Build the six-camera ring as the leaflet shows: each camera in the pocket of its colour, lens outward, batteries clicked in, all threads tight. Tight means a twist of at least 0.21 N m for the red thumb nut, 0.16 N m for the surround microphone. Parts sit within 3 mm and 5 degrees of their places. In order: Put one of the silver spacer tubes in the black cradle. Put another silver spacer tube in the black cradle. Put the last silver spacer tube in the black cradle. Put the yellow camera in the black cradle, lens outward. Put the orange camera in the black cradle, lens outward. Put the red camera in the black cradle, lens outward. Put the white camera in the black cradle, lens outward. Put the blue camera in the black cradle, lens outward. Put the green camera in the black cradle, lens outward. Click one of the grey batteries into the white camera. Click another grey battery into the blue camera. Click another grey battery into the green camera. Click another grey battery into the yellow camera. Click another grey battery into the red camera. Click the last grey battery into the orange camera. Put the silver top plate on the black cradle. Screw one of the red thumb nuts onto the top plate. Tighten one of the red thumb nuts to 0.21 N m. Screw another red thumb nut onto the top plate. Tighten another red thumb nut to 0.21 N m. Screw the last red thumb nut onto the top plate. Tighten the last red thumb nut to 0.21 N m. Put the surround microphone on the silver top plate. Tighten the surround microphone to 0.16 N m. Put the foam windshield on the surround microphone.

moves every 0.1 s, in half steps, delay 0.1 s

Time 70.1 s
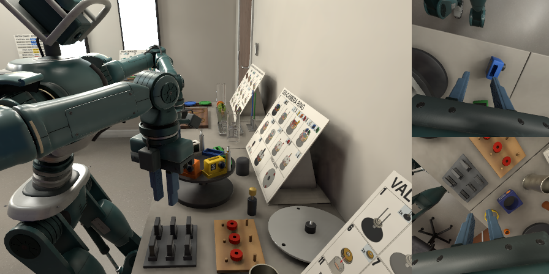C522 R480577366500600500588500452024e427529313 L472600497500600499503501600043e444529565

L510534528500506500500
L504524510500502500500
L502512502
hold
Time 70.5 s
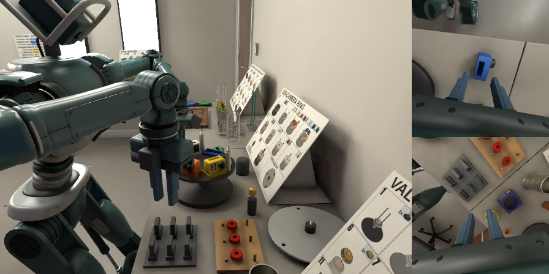C522 R480577366500600500588500452024e427529313 L474608504500600499510501599043e440533568

hold
hold
L500510500
L498524502
L500540504
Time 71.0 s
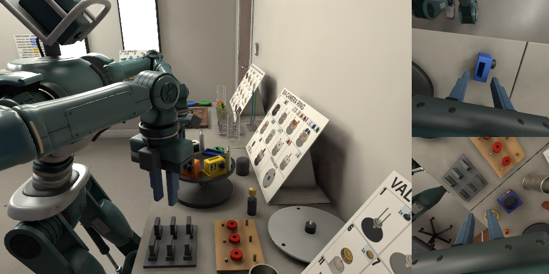C522 R480577366500600500588500452024e427528313 L474610504500600500511500599043e441533568

L502546504
L502538502
L502524502
Le504500496
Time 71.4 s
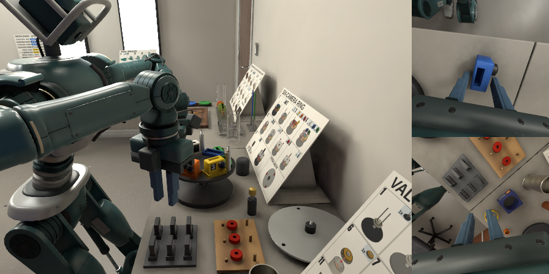C522 R480577366500600500588500452024e427528313 L474618505500600500510500599043e442536568

L500504500
hold
L500500500500500500477
hold
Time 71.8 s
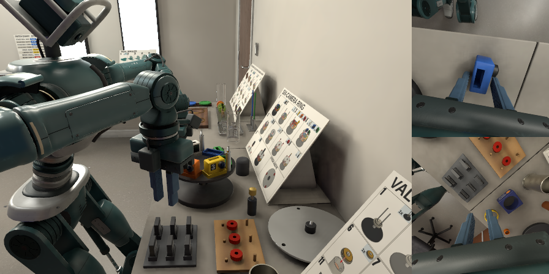C522 R480577366500600500588500452024e427529313 L474619505500600500510500599043e443536567

hold
hold
hold
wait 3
L500486498
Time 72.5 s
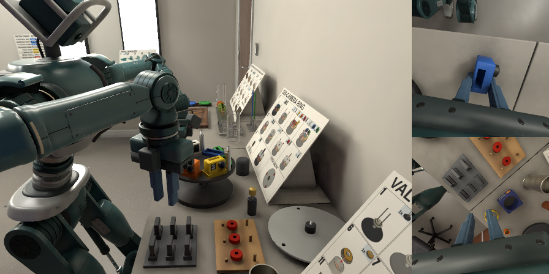C522 R480577366500600500588500452024e427529313 L474619505500600500510500599030e443536567

L504470494
L512448484500502500500
L522428470500506500500
L533410455500510500500e536456471
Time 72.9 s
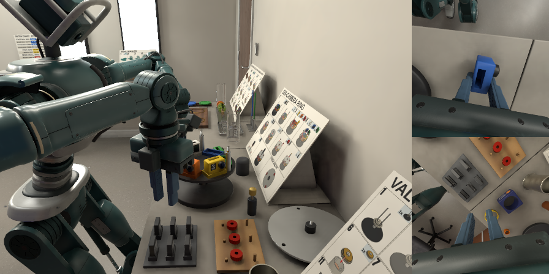C522 R480577366500600500588500452024e427529313 L476611503500600500511500599030e443534567

L539400443500514500500e545446461
L541396437500516500500e549444451
L543396437500518502500e545448449
L547394437500518500500e543448443
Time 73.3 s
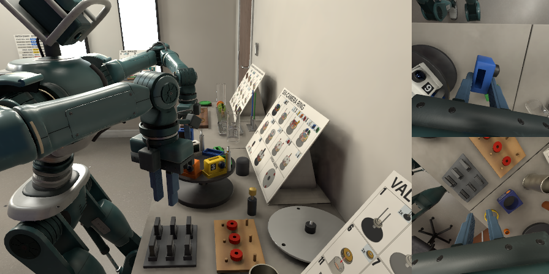C522 R480577366500600500588500452024e427529313 L484590491500600500521500598030e451524560

L549396435500516500500e541450437
L549402435500516500500e539454433
L549410435500516500500e537462431
L551432435500514500500e535470429
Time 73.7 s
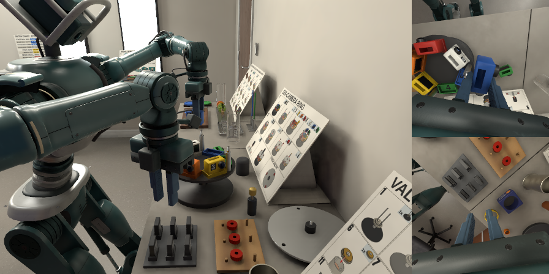C522 R480577366500600500588500452024e427529313 L494569477499600500533500594030e460514547

L549462435500512498500e535482429
L545506445500512498500e533502441
L539544457500512498500e531520454
L528580472500512500500e526534472
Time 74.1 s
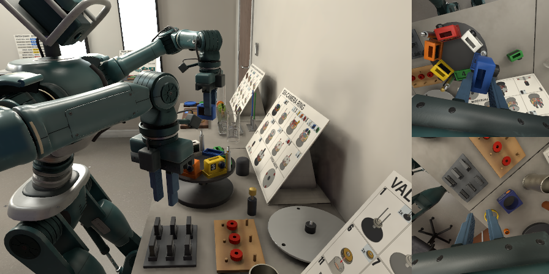C522 R480577366500600500588500452024e427529313 L504564465500600500542500591030e467510532

L518596480498512500500
L508594490
L502578496500504500500
L500552500
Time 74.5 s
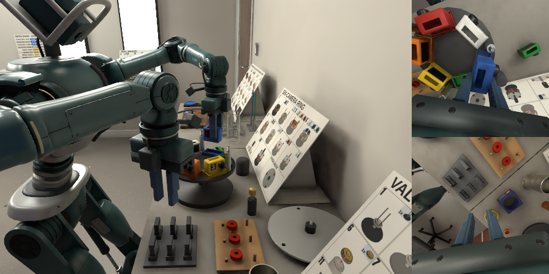C522 R480577366500600500588500452024e427529313 L507583461499600500548501588030e473518528

L500530500
L500512502
L498504502
hold
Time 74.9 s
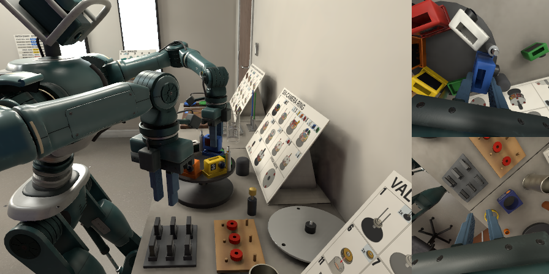C522 R480577366500600500588500452024e427529313 L507589461500600500548500588030e474522528

hold
L502504500
L502510500500502500500
L502516500
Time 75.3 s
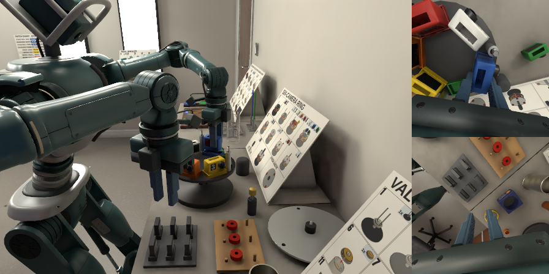C522 R480577366500600500588500452024e427529313 L507589462500600500548500588030e474522528

L502516500
L502516500
L502514500
L502514500
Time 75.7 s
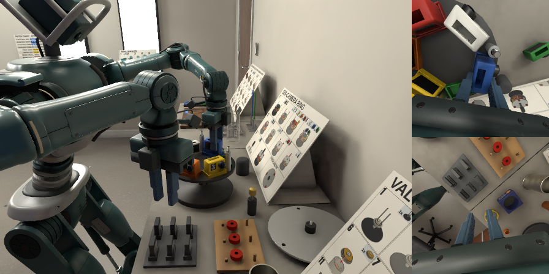C522 R479577366500600500588500452024e427529313 L507592461500600500549500587030e474524528

hold
hold
L502500500500500498514
L502500500500500498509
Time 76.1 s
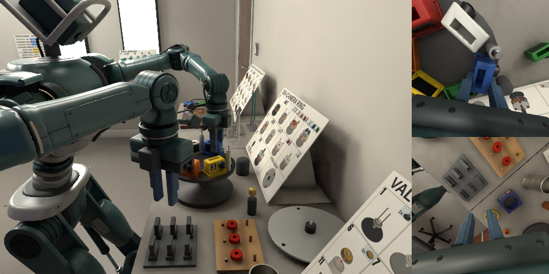C522 R480577366500600500588500452024e427529313 L507594461499600500549500587030e474525527

hold
hold
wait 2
L498486500
L498468500500496500500
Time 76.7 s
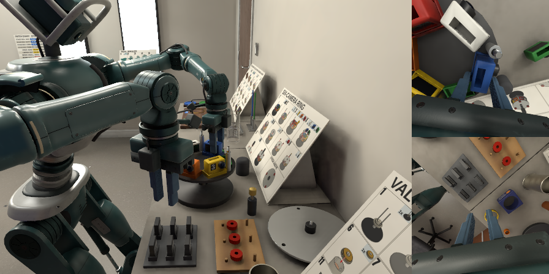C522 R480577366500600500588500452024e427529313 L508594461500600500549500587039e474525527

L500442500500482500500
L500426504500466500504
L502424518500442500500e482452510
L505436532500420500500
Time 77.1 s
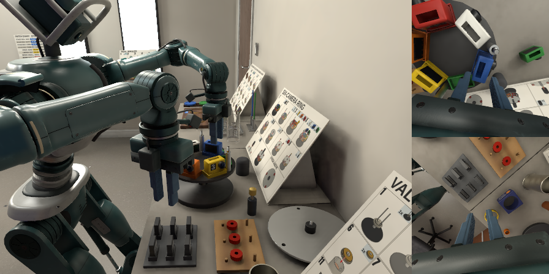C522 R480577366500600500588500452024e427529313 L507583462500600500538500592040e473520528

L507468552500408502500
L507500566500406502500
L509526572500402500500
L511542570500398500500e477506544
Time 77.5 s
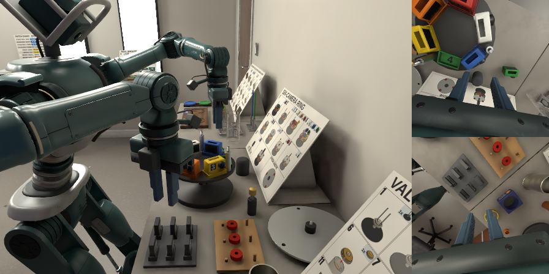C522 R480577366500600500588500452024e427529313 L509575471500600500477500597043e468514534

L509552568500396500500e479508540
L507556564500396500500e481512536
L505562558500396500500e485518532
L505566554500398500500e488518526
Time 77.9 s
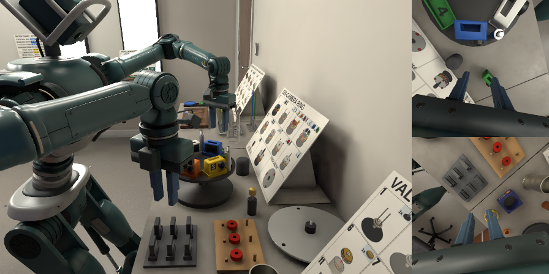C522 R480577366500600500588500452024e427529313 L511585486500600500417500557043e464516543

L505564550500404500500
L505558548500412500500
L505554542500434500500
L503552534502458500500
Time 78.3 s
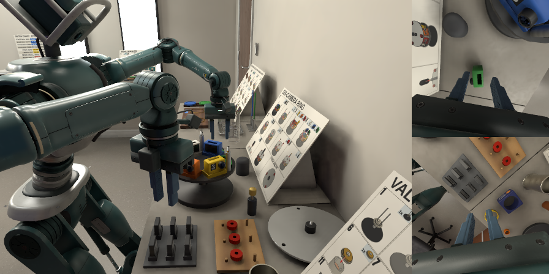C522 R480577366500600500588500452024e427529313 L512598497500600500400500490043e461521548

L502540520502480498500
L500526508
L500510502
hold
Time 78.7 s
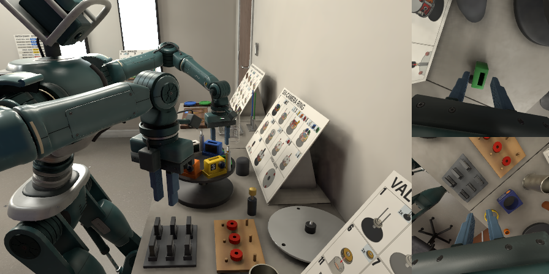C522 R480577366500600500588500452024e427529313 L512607501501600500404501471043e461524550

hold
L500510498
L500524498500498500500
L498540498
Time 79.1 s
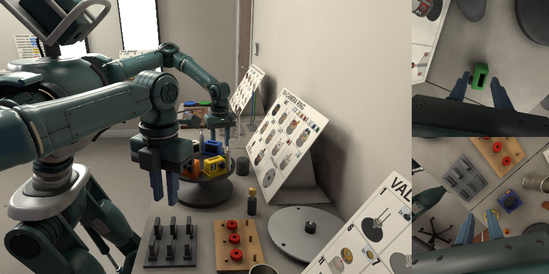C522 R480577366500600500588500452024e427529313 L512609501501600500404501471043e461525549

L498546500
L498540500
L500526502
L500512500
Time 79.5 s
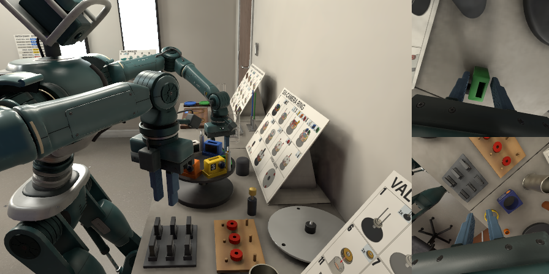C522 R480577366500600500588500452024e427529313 L512617501500600500405501470043e463529548

L500504500
hold
L500500500500500500477
hold
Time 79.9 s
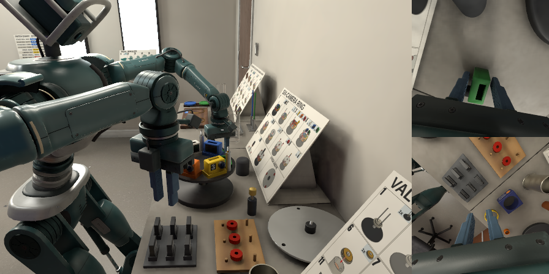C522 R480577366500600500588500452024e427529313 L512618501501600500405501470042e463530548

hold
hold
hold
hold
R494512504500496500500 L500486500
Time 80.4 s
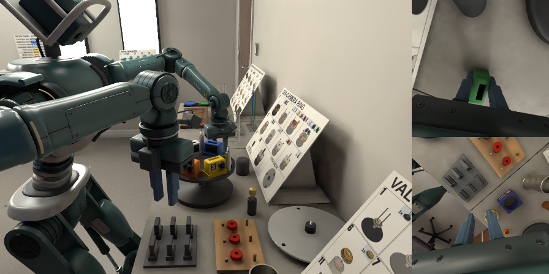C522 R480577366500600500588500452024e427529313 L512618501501600500405501470029e463530548

R486526512500490500500 L498470494
R474548524500474500500 L498448474500502500500e500470492
R465568531500458500500 L499428452500504500500e508462478
R459584537500448500500 L503410428500510502500e515454464
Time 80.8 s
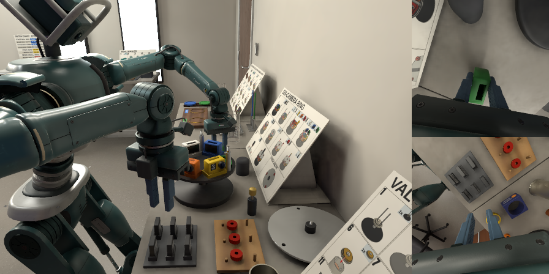C522 R476584370500600500593500464024e427530312 L512611498501600500404501471029e463527548

R459588537500446500500 L503400414500512502500e519452452
R466580529500456500500 L505396412500514500500e519452446
R474566520502468500500 L505396414500514500500e515454446
R486548510502484500500 L503398414500514500500e515456440
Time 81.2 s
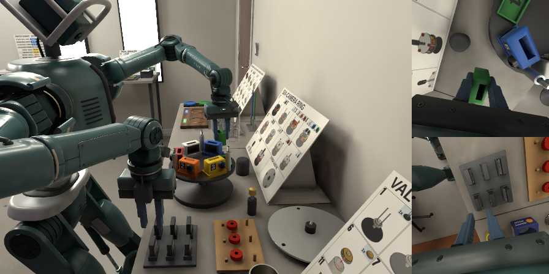C522 R468601376500600499600500497024e430533313 L513590481500600500402500479029e467517539

R496532504 L501402410500512500500e513458434
R500516500 L504410404500512500500e515464424
L508422400500512500500e515472414
Re500494500 L508456406500512500500e517486416
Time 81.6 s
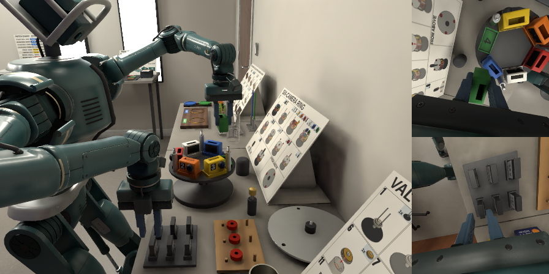C522 R467607377500600500600500502024e432535313 L513570462500600500401500488029e470508525

L507496418500510500500
L503542440498508500500
L501576460498508500500
L500586480500506500500
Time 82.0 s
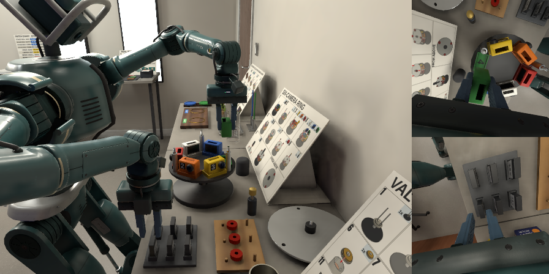C522 R467607377500600500600500502024e432534313 L514572446500600500400500495029e474509510

L504576492500504498500
L502554496
L500534500
L500516500
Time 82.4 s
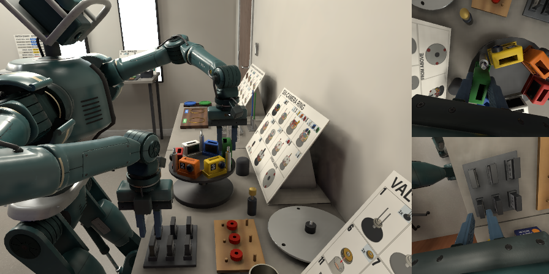C522 R467607377500600500600500502024e432534313 L515586444501600500400501498029e477516508

hold
hold
hold
L496500500
L494504498
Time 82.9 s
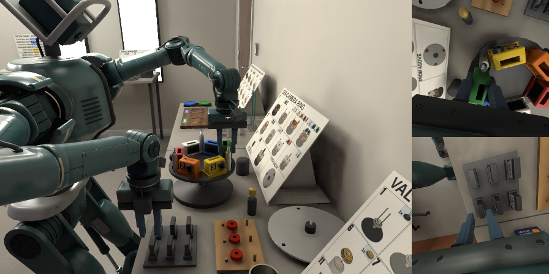C522 R467607377500600500600500502024e432534313 L515588444501600500400501498029e477517508

L494508498
L498510498
L500512500
L500516500
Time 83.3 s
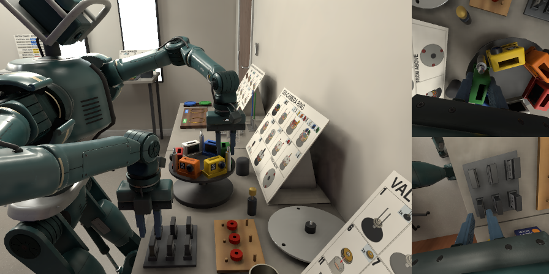C522 R467607377500600500600500502024e432534313 L514589444501600500400501498029e477518508

L498518500
L498518498
L500514498
hold
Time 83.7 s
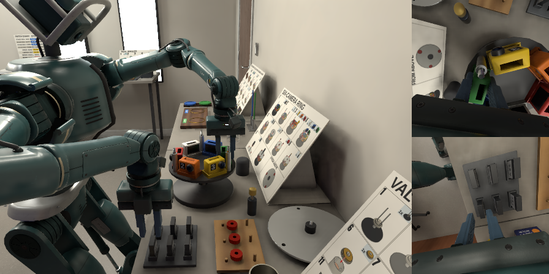C522 R467607377500600500600500502024e432534313 L514593444501600500400501498029e478519508

hold
L500500498500500500515
L500500498500500500509
hold
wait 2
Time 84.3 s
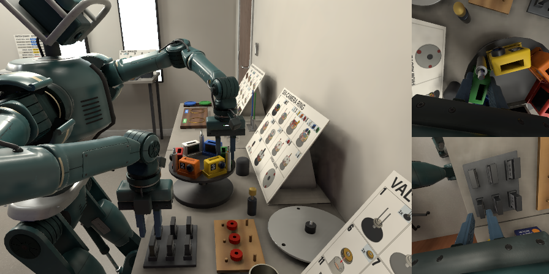C522 R467607377500600500600500502024e432534313 L514593444501600501400501498029e478520507

hold
hold
hold
R502514500 L500486500
R504528498 L498470500
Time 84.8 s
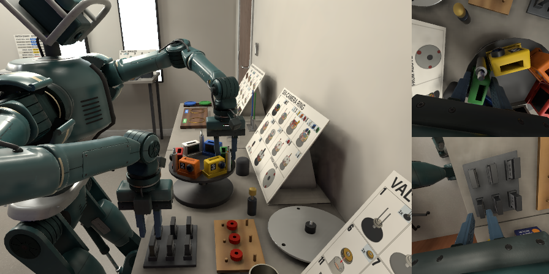C522 R467607377500600500600500502024e432534313 L514593444500600500400500498038e478520507

R502532498 L494448510500498500500e488466512
R500528498500500500476 L488436528500492500524
R500516500 L477440560500480500500
L465456591500468502500
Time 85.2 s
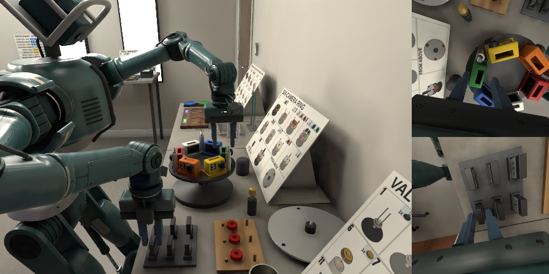C522 R468613377500600500600500502017e433536314 L512582447501600500400501494047e475514510

L456474613500458502500
R500500500 L452486619500454500500
L450492621500452500500e436480609
L448496623500450502500e428488607
